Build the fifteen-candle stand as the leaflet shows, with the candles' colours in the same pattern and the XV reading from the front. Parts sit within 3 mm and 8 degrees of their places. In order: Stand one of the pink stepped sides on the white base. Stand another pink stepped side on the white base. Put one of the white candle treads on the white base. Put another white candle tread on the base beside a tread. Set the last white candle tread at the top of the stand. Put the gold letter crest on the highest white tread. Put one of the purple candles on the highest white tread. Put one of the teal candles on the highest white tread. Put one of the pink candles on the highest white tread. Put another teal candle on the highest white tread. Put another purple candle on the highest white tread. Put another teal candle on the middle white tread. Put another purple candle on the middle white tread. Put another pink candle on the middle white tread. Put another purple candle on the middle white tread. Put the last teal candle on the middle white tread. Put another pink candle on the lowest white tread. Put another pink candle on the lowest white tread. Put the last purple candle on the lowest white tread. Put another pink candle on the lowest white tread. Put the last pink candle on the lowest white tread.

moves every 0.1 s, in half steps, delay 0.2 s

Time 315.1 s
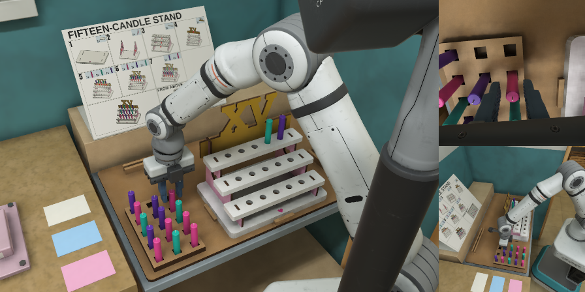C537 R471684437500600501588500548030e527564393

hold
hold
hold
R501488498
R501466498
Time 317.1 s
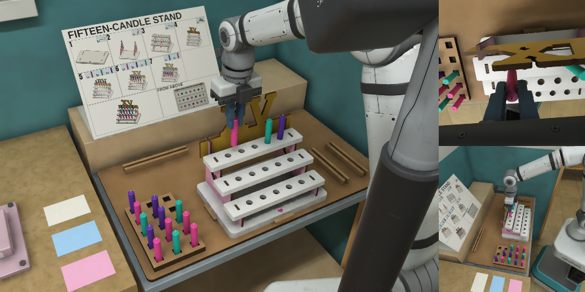C537 R511644460499600500588501547015e556550385

R535530521
R514530509
R504516501
hold
hold
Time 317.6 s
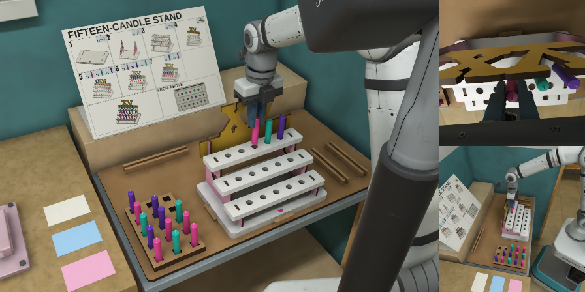C537 R523649467500600500588500548015e559550389

hold
R500504500
R500510500
R500512500
R500510500
R501508498
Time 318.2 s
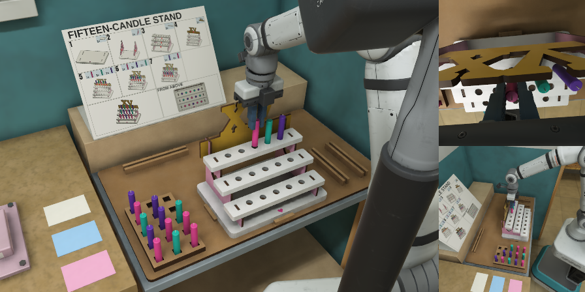C537 R523650467500600500588500548015e559551389

R501510498
R500512500
R500512500
hold
hold
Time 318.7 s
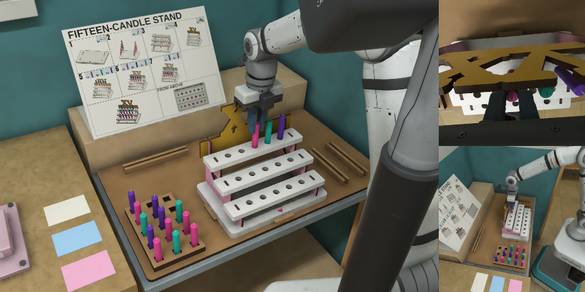C537 R523653467500600500588500547015e558551391

R500502500500502500515
hold
hold
hold
hold
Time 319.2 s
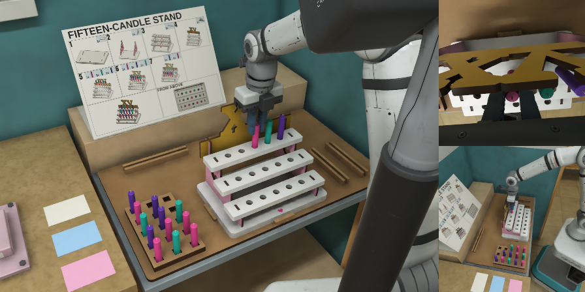C537 R523654467500600501588500547022e558551391

hold
R500496500
R500478500
R498460499
R492456491
R481466485
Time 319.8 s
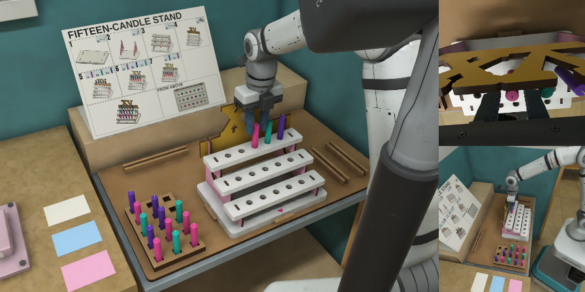C537 R523652467500600501588500547030e558551390

R464484471
R446504456
R433522446
R429534442
R427538441
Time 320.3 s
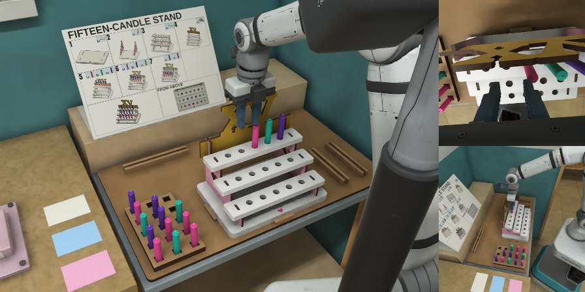C537 R515646460500600501588500547030e558549385

R427538441500498500500
R427540441
R427540441
R427542443499500502500
R429546445
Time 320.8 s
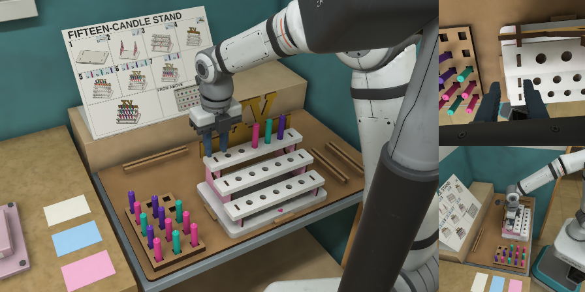C537 R494657443501600501588499547030e548551383

R435556450
R446566456
R466574472
R483574486
R494560495
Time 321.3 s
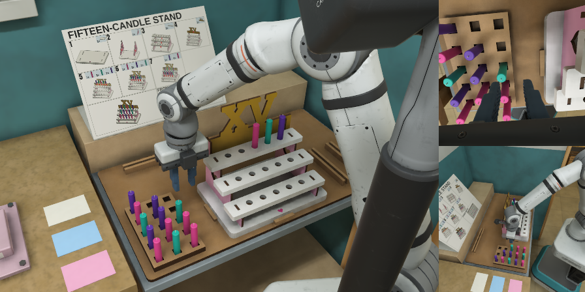C537 R478670430501600501588499547030e537555384

R498540499
R500520500
hold
hold
hold
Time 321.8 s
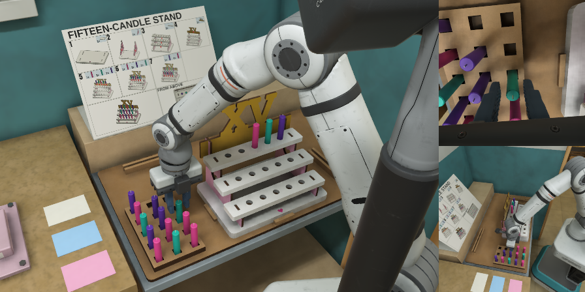C537 R476684428500600500588500547030e530560388

R502500501500500500471
hold
R500500500
hold
hold
hold
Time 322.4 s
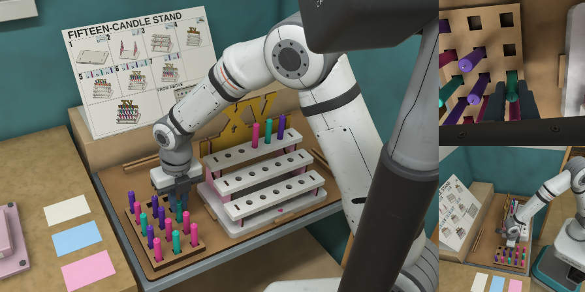C537 R476684428500600500588500547015e530560388

R500488500
R500468500
R500444500
R501422498
R506410502
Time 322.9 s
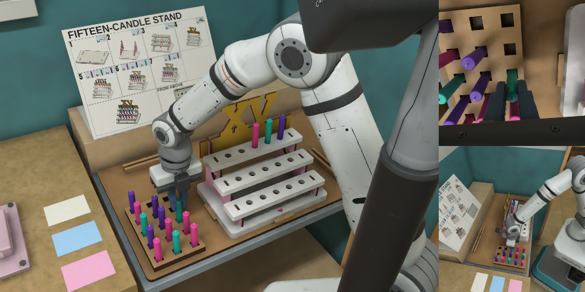C537 R476681428500600501588500547015e531559387

R514406509
R526410521
R541420536
R555438547
R565456556
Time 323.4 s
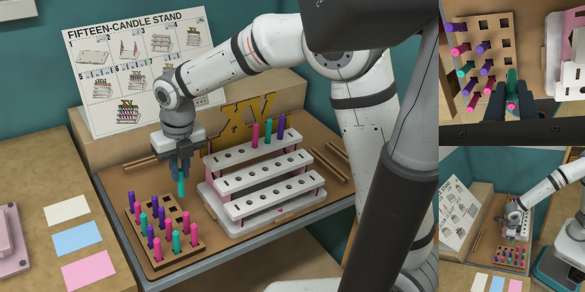C537 R479658430500600501588500547015e543552380

R570468562
R572474564
R573480562
R575482563
R570490560
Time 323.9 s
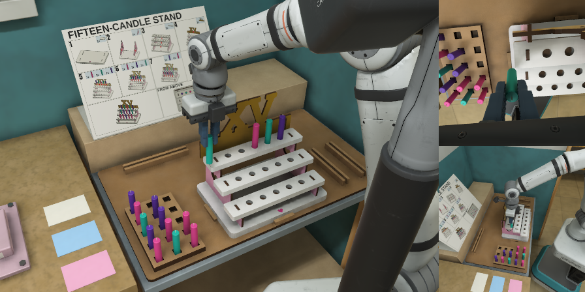C537 R496646446500600500588500547015e552549381

R561502555
R545518539
R524530522
R509526508
R503512503
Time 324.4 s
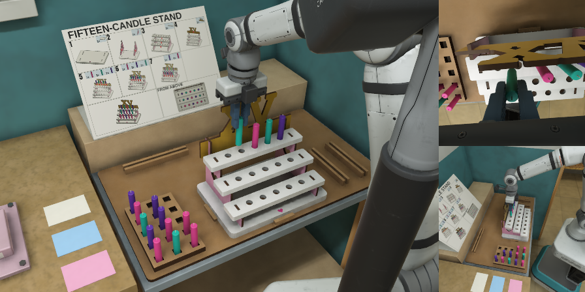C537 R513645461500600500588500547015e557550386

hold
hold
R498500499
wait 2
R500506500
R500512500
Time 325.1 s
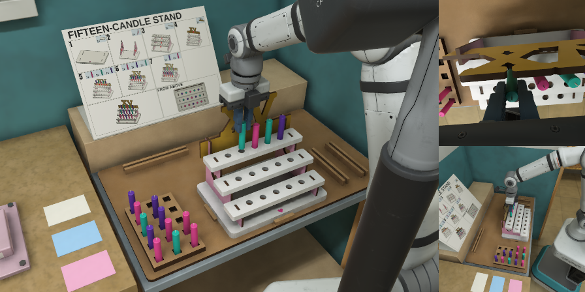C537 R514649462500600500588500547015e556550387

R500512500
R500510500
R500510500
R500510500
R500510500
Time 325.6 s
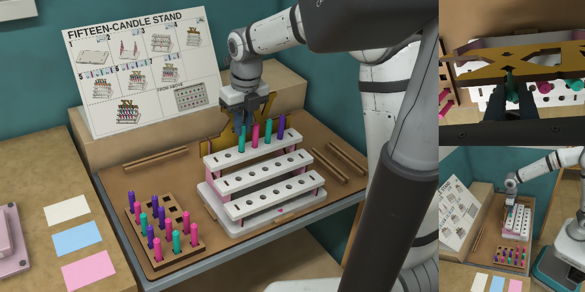C537 R514651462500600500588500547015e556551388

R500510500
R500508500
hold
hold
R500500500500500500515
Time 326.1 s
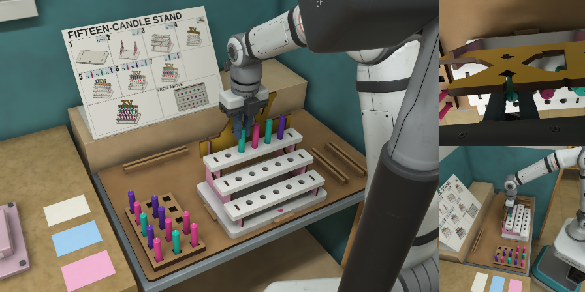C537 R514654462500600500588500547015e555551389

hold
hold
hold
hold
hold
R500488500
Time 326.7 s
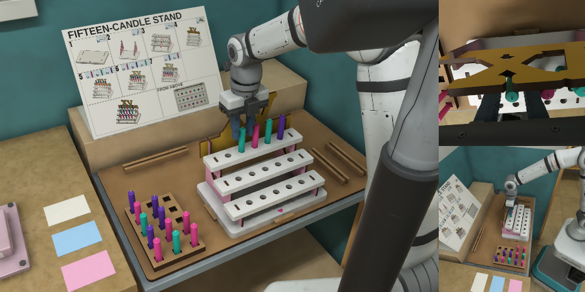C537 R514654462500600500588500547030e555551389

R500468500
R495456496
R486460491
R470474483
R449494471
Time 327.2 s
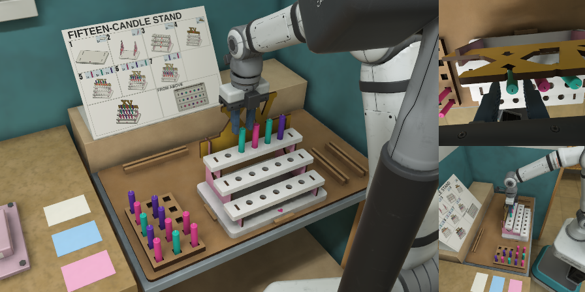C537 R514648461500600501588500547030e556550387

R432514463
R422530457
R419536454
R419538454
R417540456
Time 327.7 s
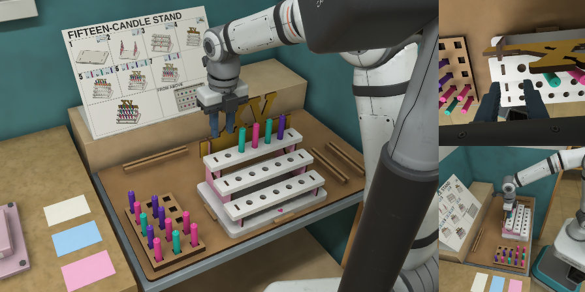C537 R499648453500600501588499547030e551551385

R417540456
R419540454
R419542454
R423552458
R432562463
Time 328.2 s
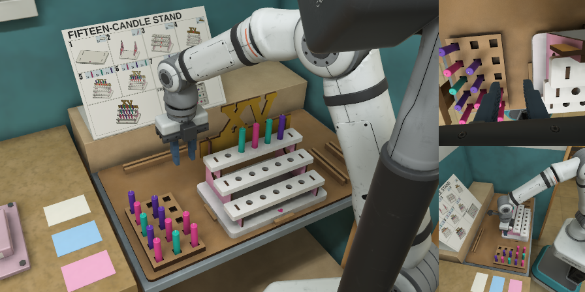C537 R477659441501600501588499547030e539555386

R450570472
R471574484
R487568494
R496552499
R500530500
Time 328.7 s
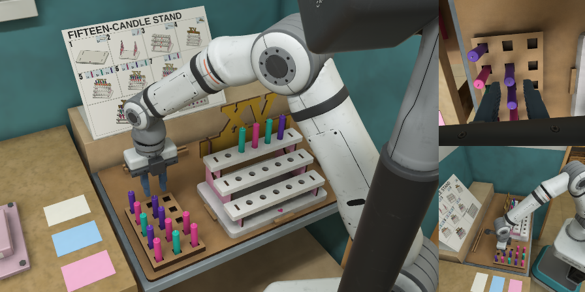C537 R461677432501600501588499547030e525563389

R503512500
hold
hold
hold
R500500500500500500471
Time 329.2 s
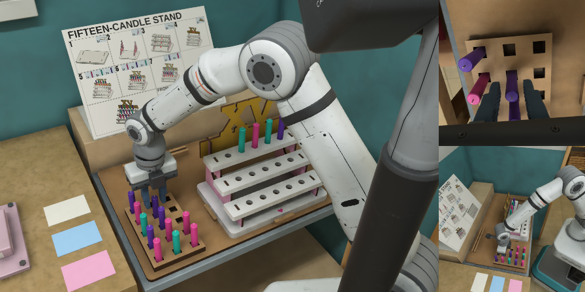C537 R461684432500600500588500547030e521566391

hold
hold
hold
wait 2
R500486500
R500464500
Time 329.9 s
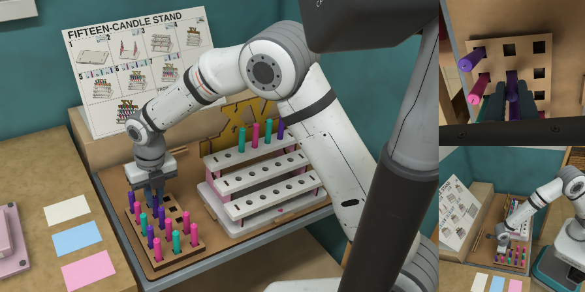C537 R461684432500600500588500547015e521566391

R507438503
R524420512
R544414523
R560420531
R572430538
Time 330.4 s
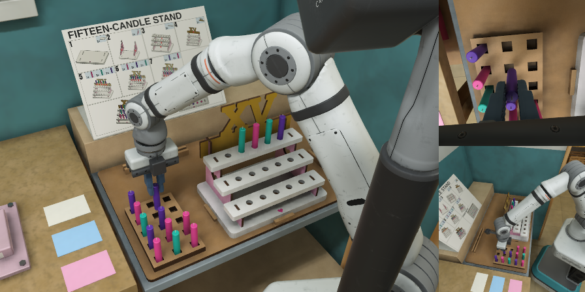C537 R463672433500600501588500547015e527561388

R578438543
R580442544
R580442544
R581446546
R581450546
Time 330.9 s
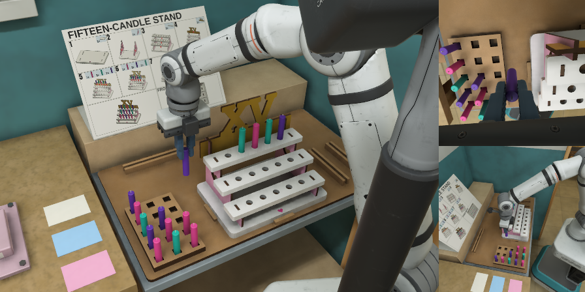C537 R482653444500600500588500547015e543553385

R574466542
R560490534
R541516523
R523534513
R509534505
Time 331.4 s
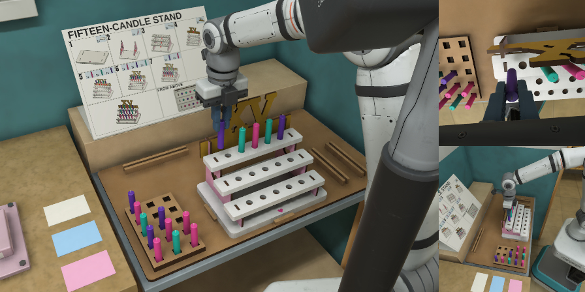C537 R502643455500600500588500547015e553550384

hold
R500504500
hold
hold
R500504500
